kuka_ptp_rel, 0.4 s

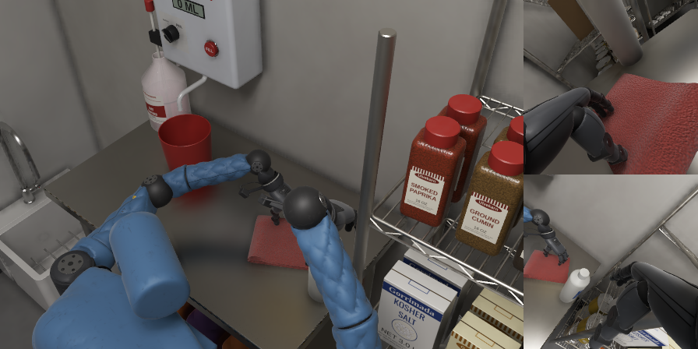R joints 161 48 -79 92 -74 115 -131, 415 -276 1266, 0 0 -100, 100 0 0, 96, tips 17 -13 122, 29 106 124, 6 107 125, -18 107 121. L joints 105 15 -75 65 104 -71 -32, 644 -1 920, 0 -1 -100, -17 99 -1, 69, tips 17 -4 124, 27 -89 125, 6 -89 125, -16 -88 121. Torso joints 193. Camera -200 -662 2116, 55 49 -68, 64 -77 -4

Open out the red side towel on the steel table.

L: PTP_REL {A1 -1.86, A2 0.05, A3 3.04, A4 2.55, A5 4.55, A6 -7.12, A7 -12.50}
L: GRIP(59.7)
L: SET_thumb({thumb_x 0.0, thumb_y -3.0, thumb_z 0.0})
L: SET_index({index_x -0.2, index_y 3.2, index_z -0.1})
L: SET_middle({middle_x 0.0, middle_y 3.0, middle_z -0.5})
L: SET_ring({ring_x -0.5, ring_y 3.6, ring_z 0.0})
